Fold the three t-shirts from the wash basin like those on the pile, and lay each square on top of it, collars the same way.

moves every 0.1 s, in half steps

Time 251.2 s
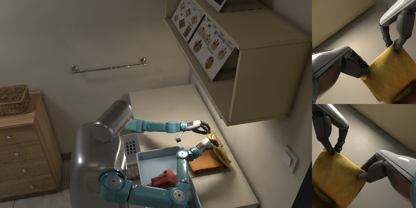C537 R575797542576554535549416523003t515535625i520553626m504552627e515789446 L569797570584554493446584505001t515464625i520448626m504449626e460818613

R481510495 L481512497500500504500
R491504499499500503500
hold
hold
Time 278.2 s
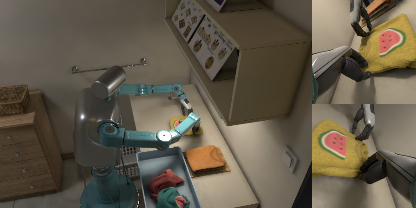C537 R558838618500600499542501591009t516538623i521560624m504562624e501785543 L547838663500600500429500570022t515471624i521435626m504433625e463800696

R501500502t500499500 Lt500494499i500505499m500502500
Ri500501501 Lt500501500i500501500m500499500
Rt500497501i500502501m500500501 Lt500497499i500503499m500502499
Rt500497501 Lt500502501i500499500m500501500
Lt500499500i500501500
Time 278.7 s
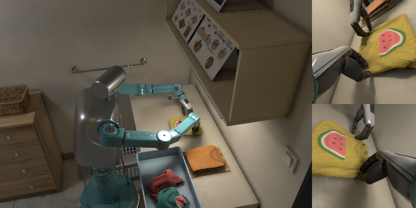C537 R558838618500600499542501591011t516535623i521561625m504562625e501785543 L547838663500600500429500570018t515469624i521438625m504435625e463800696

Lt501494499i500504499m500502500
Lt501487497i499509498m500504499
Lt500499501i500500501m500503501
Rt500504499i500497499m500498499 Lt499503501i500498501m500500501
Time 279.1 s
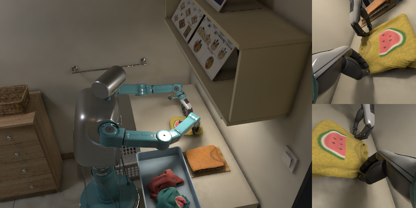C537 R558838618500600499542501591012t516535624i521561625m504561625e501785543 L547838663500600500429500570007t516463623i521442625m504438625e463800696

Rt501509498i500494499m500497499 Lt500499500i500501500m500501500
Rt501511497i500494498m500496499 L502500499t500502501i500499500m500501500
Rt501510497i499494498m500496499 Lt500497499i500503499m500502499
R501500502t500508497i499495498m500496499 Lt499500501i500500501m500504500
